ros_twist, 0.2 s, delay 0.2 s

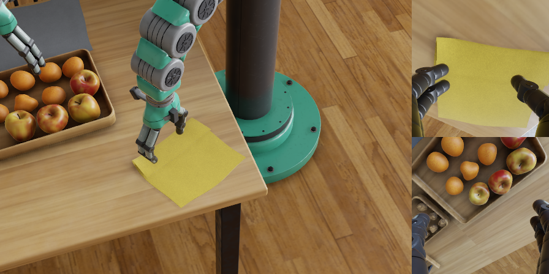R 706 -433 234, 0 0 -100, 9 100 0, 126, tips 0 -75 146, 12 74 147, -12 74 147. L 728 -95 51, 1 0 -100, -87 49 -1, 79, tips 0 48 146, 12 -48 147, -12 -48 147. Camera 1632 198 1259, -61 -13 -78, -19 98 -2

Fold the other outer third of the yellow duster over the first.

right_twist: {linear: {x: 0.000, y: 0.000, z: 0.000}, angular: {x: 0.00, y: 0.00, z: 0.00}}
right_gripper: {position: 0.126}
right_thumb: {thumb_x: 0.000, thumb_y: 0.000, thumb_z: 0.000}
right_index: {index_x: 0.000, index_y: 0.000, index_z: 0.000}
right_middle: {middle_x: 0.000, middle_y: 0.000, middle_z: 0.000}
left_twist: {linear: {x: 0.000, y: 0.000, z: 0.000}, angular: {x: 0.00, y: 0.00, z: 0.00}}
left_gripper: {position: 0.079}
left_thumb: {thumb_x: 0.000, thumb_y: 0.000, thumb_z: 0.000}
left_index: {index_x: 0.000, index_y: 0.000, index_z: 0.000}
left_middle: {middle_x: 0.000, middle_y: 0.000, middle_z: 0.000}
